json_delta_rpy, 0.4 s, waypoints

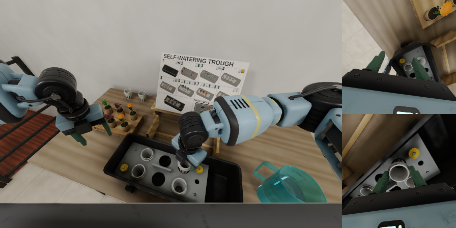R 335 -57 940, 0 0 -100, -72 -70 0, 56. L 383 264 1041, 0 0 -100, 48 -88 0, 74. Base. Head 0 46. Camera 133 0 1413, 70 0 -72, 0 -100 0

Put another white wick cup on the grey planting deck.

{"right": {"position": {"x": -0.5, "y": -0.9, "z": -25.2}, "rotation": {"roll": 0.0, "pitch": -0.1, "yaw": 0.0}, "grip": 0.42}, "left": {"position": {"x": 0.1, "y": 0.0, "z": 0.0}}}
